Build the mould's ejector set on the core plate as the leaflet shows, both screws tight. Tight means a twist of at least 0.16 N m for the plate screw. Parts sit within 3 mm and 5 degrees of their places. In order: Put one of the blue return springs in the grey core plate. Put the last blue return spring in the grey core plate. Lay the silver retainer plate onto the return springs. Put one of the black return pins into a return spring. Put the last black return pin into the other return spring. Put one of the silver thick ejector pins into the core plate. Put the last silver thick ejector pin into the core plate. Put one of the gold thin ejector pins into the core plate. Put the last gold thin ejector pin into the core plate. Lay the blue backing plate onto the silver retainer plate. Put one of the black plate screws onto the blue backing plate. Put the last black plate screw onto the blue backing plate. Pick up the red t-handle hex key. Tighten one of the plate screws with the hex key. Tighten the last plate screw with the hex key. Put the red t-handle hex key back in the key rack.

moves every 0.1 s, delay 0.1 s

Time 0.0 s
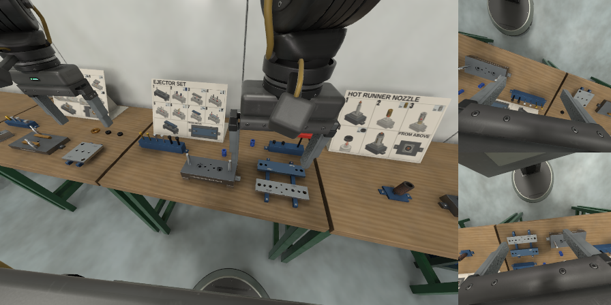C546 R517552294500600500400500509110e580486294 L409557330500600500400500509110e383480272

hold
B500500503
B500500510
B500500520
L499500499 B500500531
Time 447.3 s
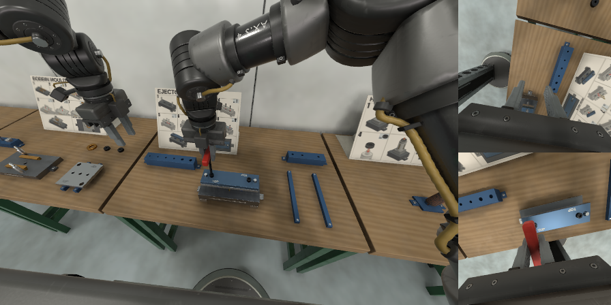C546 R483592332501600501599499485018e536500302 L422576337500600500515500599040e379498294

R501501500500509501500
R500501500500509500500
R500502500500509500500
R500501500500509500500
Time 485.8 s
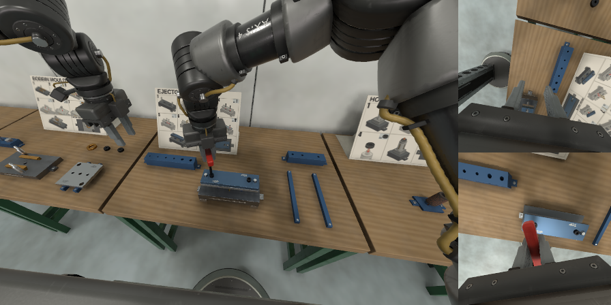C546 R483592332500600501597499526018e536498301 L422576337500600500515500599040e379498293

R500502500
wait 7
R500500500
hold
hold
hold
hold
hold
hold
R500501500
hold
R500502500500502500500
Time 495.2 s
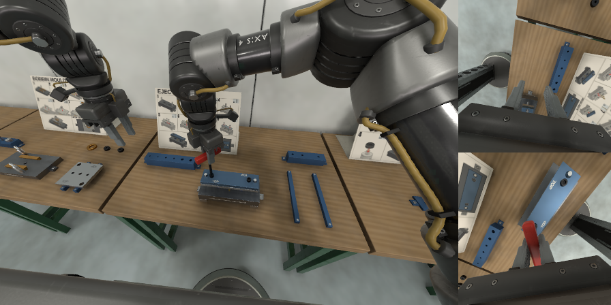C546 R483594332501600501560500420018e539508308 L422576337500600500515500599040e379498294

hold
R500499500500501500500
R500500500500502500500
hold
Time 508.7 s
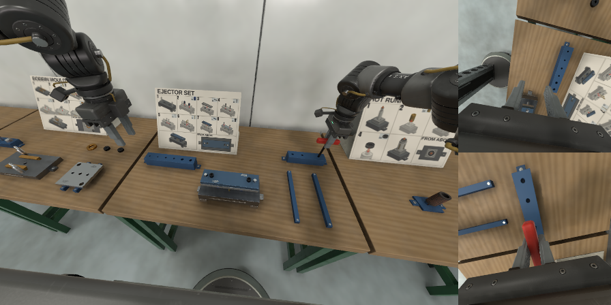C546 R606616372500600500514500599018e605530311 L422576337500600500515500599040e379498293

R500507499
R500506499
R500505499
R499505499500499500500
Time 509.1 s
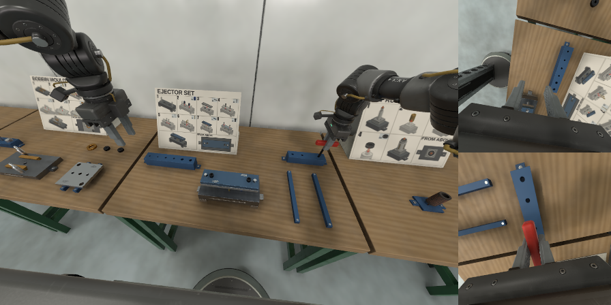C546 R606619372500600500514500599018e606531311 L422576337500600500515500599040e379498293

R499505499
R500506500
R500504500
R500502500
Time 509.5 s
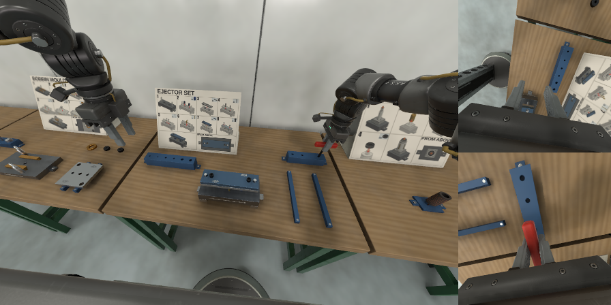C546 R606621372501600501514499599018e606533311 L422576337500600500515500599040e379498293

R500499500
hold
hold
hold
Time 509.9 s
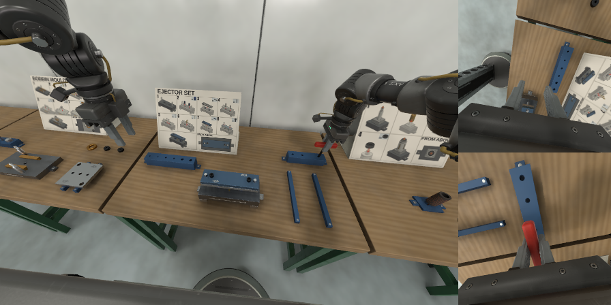C546 R606621372500600500514500599018e606533312 L422576337500600500515500599040e379498293

hold
hold
R500500499500500500518
hold
hold
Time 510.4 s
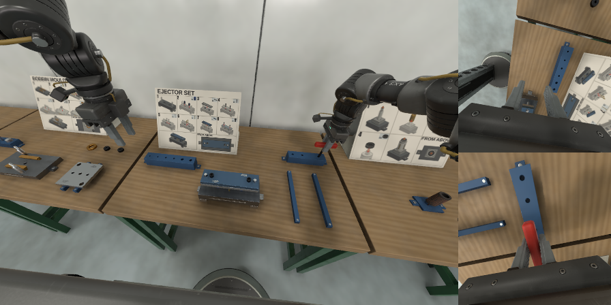C546 R606621372500600500514500599027e606533312 L422576337500600500515500599040e379498293

hold
R500498500
R500495500
R500490500
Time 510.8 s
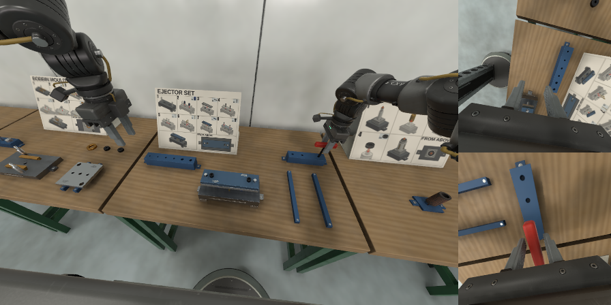C546 R606621372500600500514500599036e606533311 L422576337500600500515500599040e379498293

R500481500
R500473500
R500465499
R500462496
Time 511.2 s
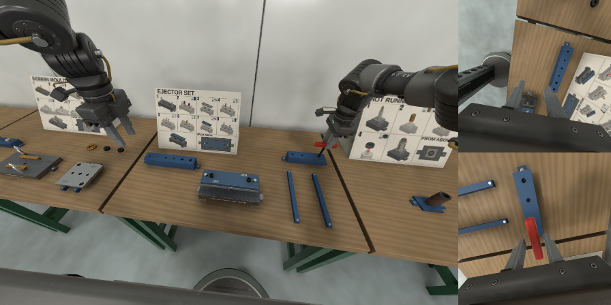C546 R606615372500600500513499599036e605529311 L422576337500600500515500599040e379498293

R500461491
R499463484
R499468475e520477479
R499473469
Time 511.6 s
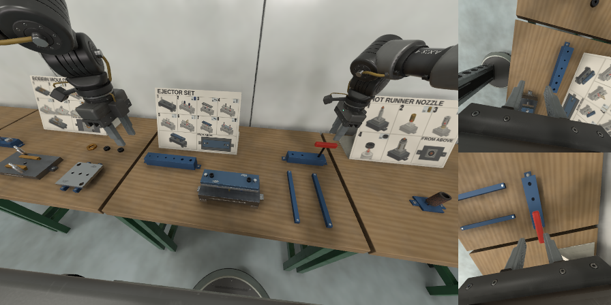C546 R606598368500600501514499599036e606519307 L422576337500600500515500599040e379498293

R500477465
R500478464
R498479464e522481470
R498480466
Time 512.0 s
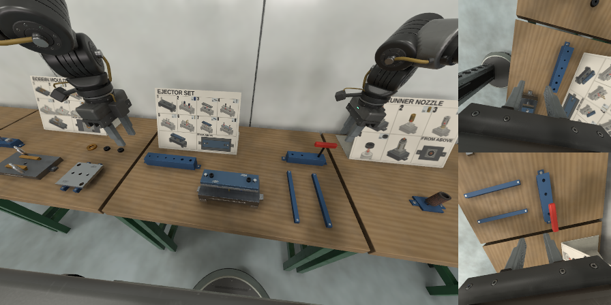C546 R605589355500600501514499599036e617512296 L422576337500600500515500599040e379498294

R497483470e512481474
R498486476
R499491483
R500494490
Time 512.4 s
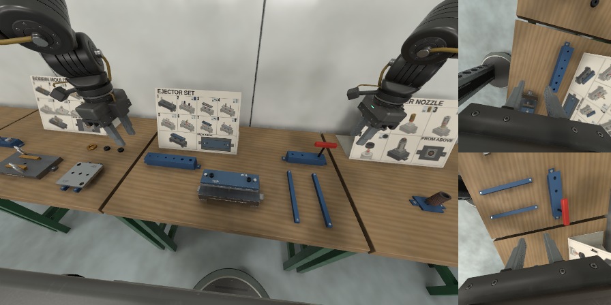C546 R604583345500600501513499599036e622505286 L422576337500600500515500599040e379498294

hold
hold
hold
hold
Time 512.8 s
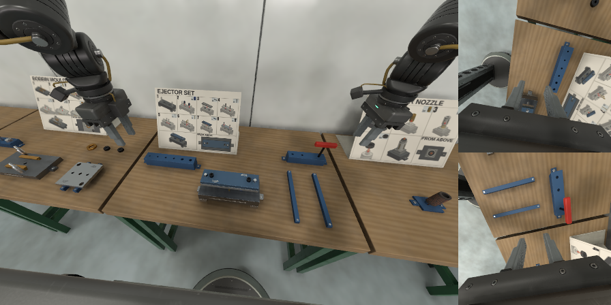C546 R604582343500600500514500599036e623504284 L422576337500600500515500599040e379498293

hold
hold
hold
hold
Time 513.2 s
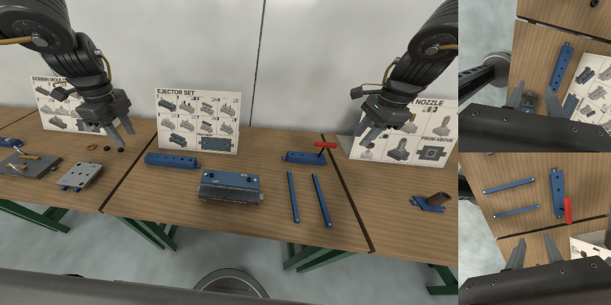C546 R604582343500600500514500599036e623504284 L422576337500600500515500599040e379498293

hold
hold
hold
hold
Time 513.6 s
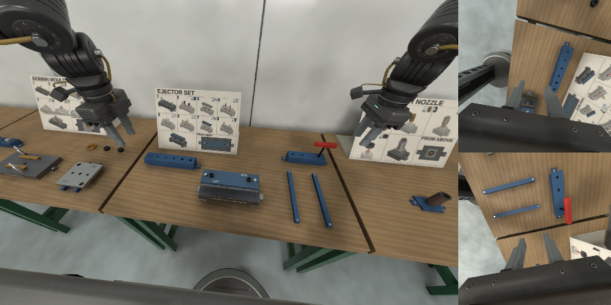C546 R604582343500600500514500599036e623504284 L422576337500600500515500599040e379498293

done
